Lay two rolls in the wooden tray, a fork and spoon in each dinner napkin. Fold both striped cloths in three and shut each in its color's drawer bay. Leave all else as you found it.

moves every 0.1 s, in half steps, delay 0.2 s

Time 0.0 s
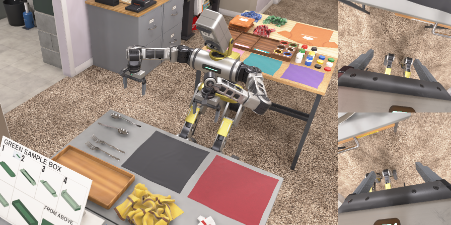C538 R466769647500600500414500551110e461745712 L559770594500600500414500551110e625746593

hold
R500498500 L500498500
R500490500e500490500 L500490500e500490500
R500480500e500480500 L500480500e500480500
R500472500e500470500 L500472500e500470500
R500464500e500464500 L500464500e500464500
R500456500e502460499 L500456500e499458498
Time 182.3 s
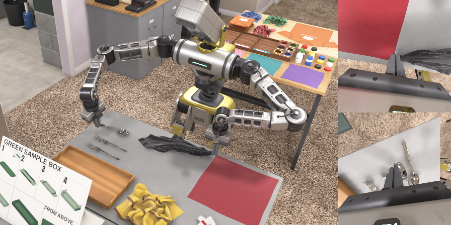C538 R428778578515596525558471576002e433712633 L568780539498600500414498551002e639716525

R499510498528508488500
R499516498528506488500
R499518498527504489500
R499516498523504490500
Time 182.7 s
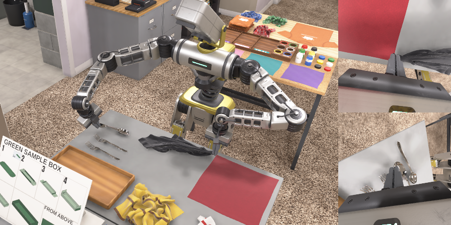C538 R427779578526586544559450564002e438715618 L568780539498600500414498551002e639716525

R500510500515502493500
R500504500508500497500
hold
hold
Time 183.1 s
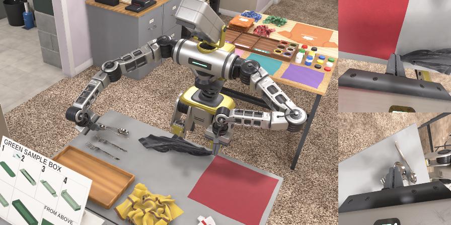C538 R427782578532577555556438554002e444718607 L568780539498600500414498551002e639716525

R500502500
hold
R500504500
R500506500
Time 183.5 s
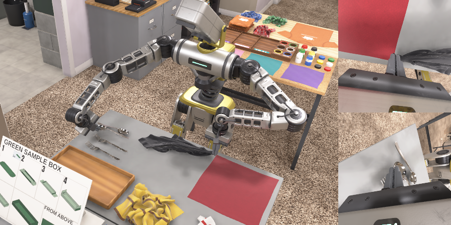C538 R427782578533577555556437554002e444719607 L568780539498600500414498551002e639716525

R500508500
R500506500
R500506500
R500506500
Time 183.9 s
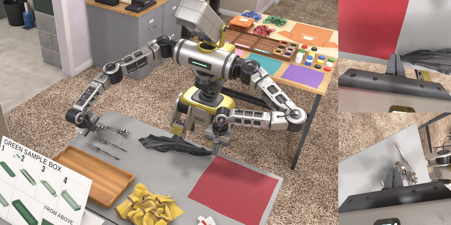C538 R427783578533577555556437554002e444719606 L568780539498600500414498551002e639716525

R500506500
R500506500
R500506500
R500506500
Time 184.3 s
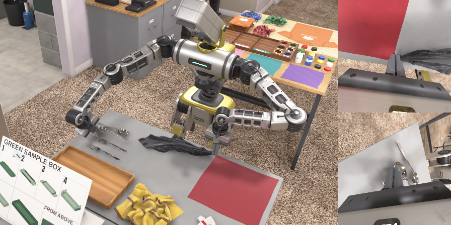C538 R427785578533577555556437554002e445720606 L568780539498600500414498551002e639716525

R500506500
R500506500
R501504502
hold
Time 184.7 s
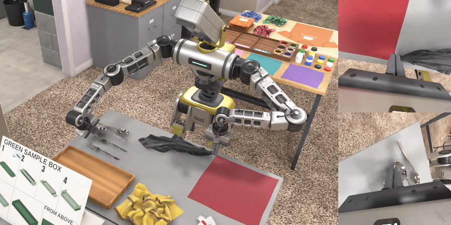C538 R427786578533577555556437554002e446721605 L568780539498600500414498551002e639716525

R500502500
hold
hold
R500500500500502500514
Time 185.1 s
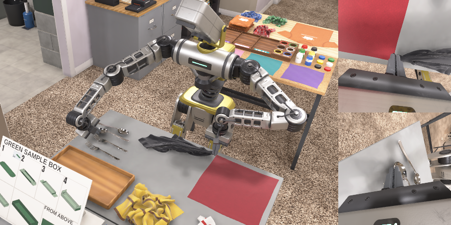C538 R427787578533577555556437554002e446721605 L568780539498600500414498551002e639716525

R500500500500502500508
R500500500500500500500
hold
hold
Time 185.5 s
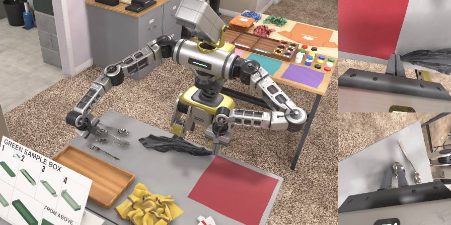C538 R427787578533577555557437554010e446721605 L568780539498600500414498551002e639716525

hold
R495488491
R491472482500500500508
R497454480496496501500
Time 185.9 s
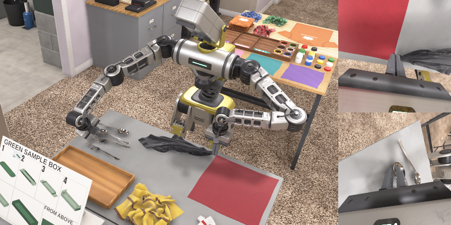C538 R427786577533577555556437554010e446721604 L568780539498600500414498551002e639716525

R509444485488492501510
R521448491480488503500e449456568
R533458494476484501500e456458570
R542468495474482500500e468472566
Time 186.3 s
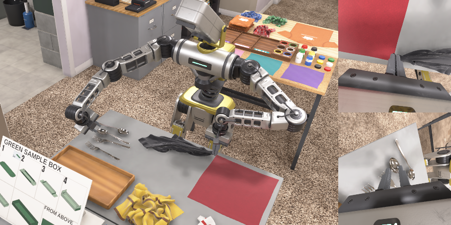C538 R428775574528582550554443562022e440713611 L568780539498600500414498551002e639716525

R543474494473482501504e476478560
R543478494473480501500
R545480495474478503500
R546482494475478504500
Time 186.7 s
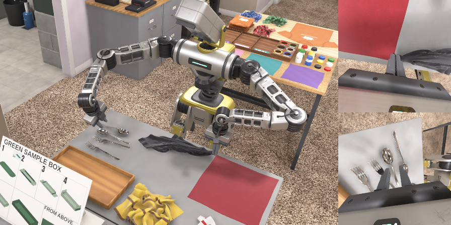C538 R438769573521591536544459580026e435708624 L568780539498600500414498551002e639716525

R548486496475476504500
R549488497477474503500
R549490497480474503505
R550494496484472502500
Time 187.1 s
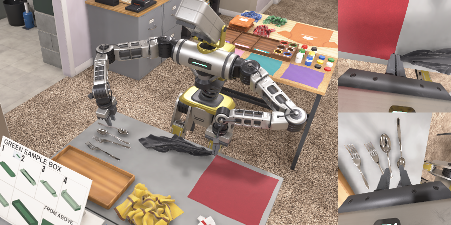C538 R448766572512597521529476593026e433706631 L568780539498600500414498551002e639716525

R553498496486470501500
R556500499487468500497
R555502502488468501500
R554502503490468503500
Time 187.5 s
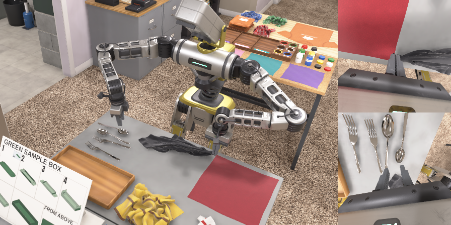C538 R460765571506599511507488599028e432706633 L568780539498600500414498551002e639716525

R554502503491468502500
R555502505491468502500
R555502505491466502500
R555502508494466502500
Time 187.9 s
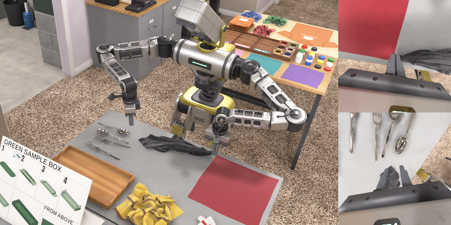C538 R472765572502600505483496598028e433707631 L568780539498600500414498551002e639716525

R555502508496466501500
R555504508496466501500
R555504508498468501500
R545504508500474500500
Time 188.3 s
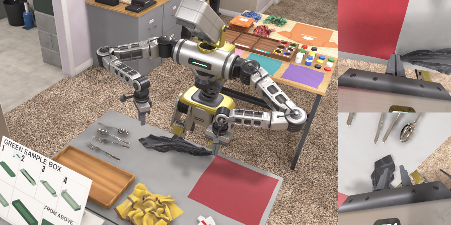C538 R484766573500600501457499590028e434709625 L568780539498600500414498551002e639716525

R532502505500480500500
R518502504500488500500
Re501494494
hold
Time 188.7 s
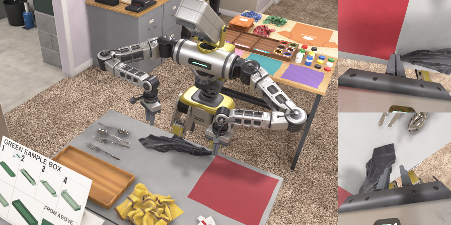C538 R492766575499600501444499583028e436710620 L568780539498600500414498551002e639716525

hold
R516500498499494498500
R535502496500486500505
R552510495500478500500
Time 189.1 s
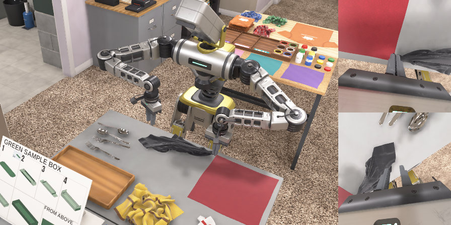C538 R493766575500600500442500582028e436709619 L568780539498600500414498551002e639716525

R565516495500474500500
R569522497500472500497
R569528497500474500500
R565534502500478500500
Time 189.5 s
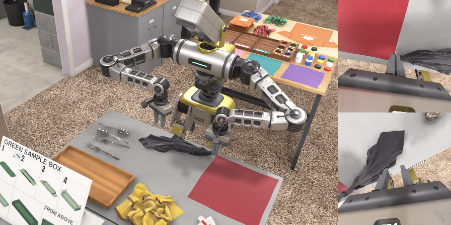C538 R506770574499600500428499569030e443713607 L568780539498600500414498551002e639716525

R561540506500480500500
R555546508499482498500
R546552510499488498500
R526548507500494500500
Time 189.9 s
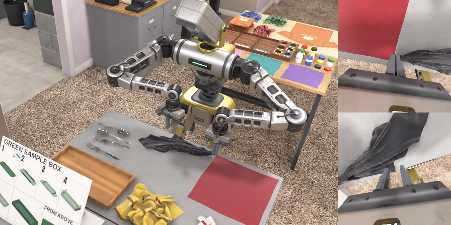C538 R520779574499600500418499557030e452719597 L568780539498600500414498551002e639716525

R508536504
R500520500
hold
hold
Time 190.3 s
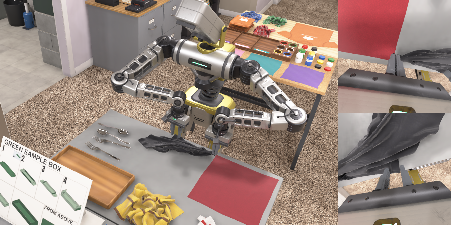C538 R523787575499600500416499555030e455724595 L568780539498600500414498551002e639716525

hold
R501502502
R500504503
R500506503
R500506503
R501508504
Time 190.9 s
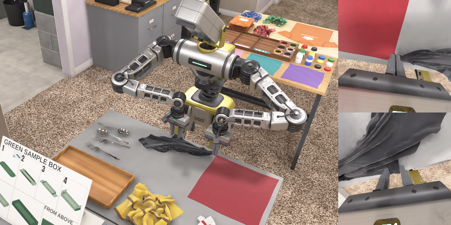C538 R523787576499600500416499555030e455724596 L568780539498600500414498551002e639716525

R499508506
R498506504
R500504503
hold
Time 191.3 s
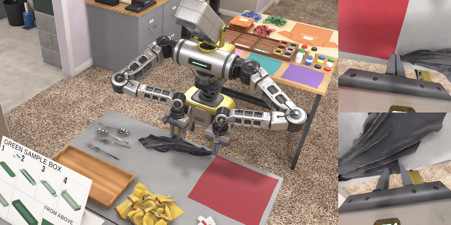C538 R523789577499600500416499555030e454725596 L568780539498600500414498551002e639716525

hold
hold
R500502500
R500504500
R500506500
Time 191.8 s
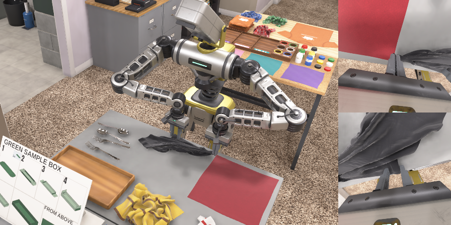C538 R523789577499600500416499555030e454726596 L568780539498600500414498551002e639716525

R500506500
hold
R500506500
R500506500500500500494
R502506499
R502506499501500502495
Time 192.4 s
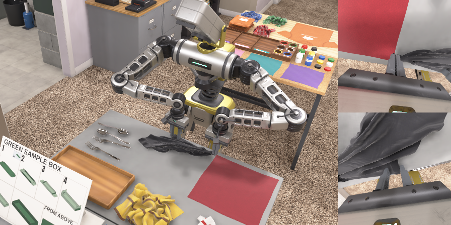C538 R523790577500600500416500555026e454726597 L568780539498600500414498551002e639716525

hold
R502506499501500502495
R502504499
R502504499500500500497
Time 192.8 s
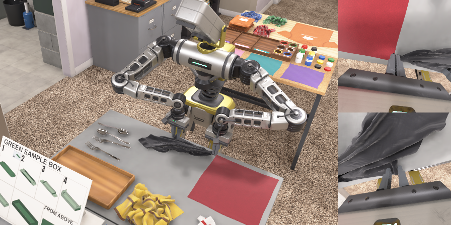C538 R524790576500600500416500555013e455726596 L568780539498600500414498551002e639716525

R503506498
R503506498500500500497
hold
R502504499
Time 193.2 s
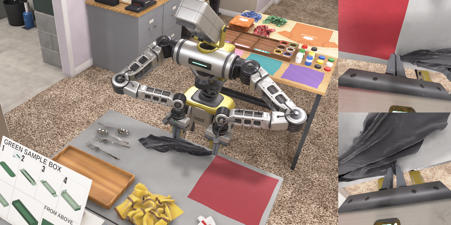C538 R524790576500600500416500554005e455726596 L568780539498600500414498551002e639716525

R503506498
R502506499501500502495
hold
R501504502
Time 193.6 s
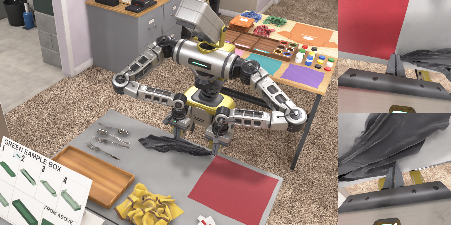C538 R525790576500600500416500554002e456726595 L568780539498600500414498551002e639716525

hold
hold
hold
R497492500 L500496500
R495476497 L499490498
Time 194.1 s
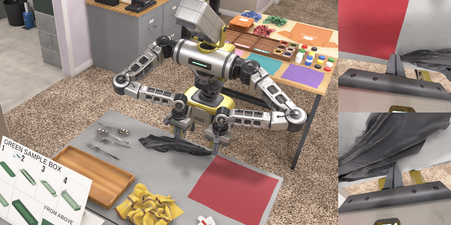C538 R525790576499600500416499554002e456726595 L568780539498600500414498551002e639716525

R491458492 L498484497
R487446487 L496480498
R483442485 L493474498
R480442485500500500500 L491468495
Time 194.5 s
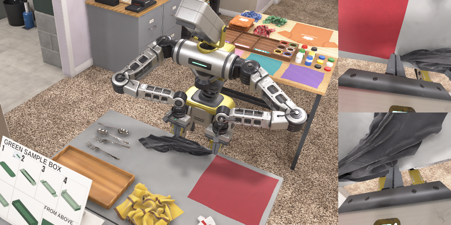C538 R524783574499600500416499554002e454721594 L567778539498600500414498551002e639715525

R476444483498500501500 L488464491498500501500
R475446481495500504500 L483462491494500502500
R472448481492498503500 L480458491494500502500
R470450481492498503500 L477454487494500505500
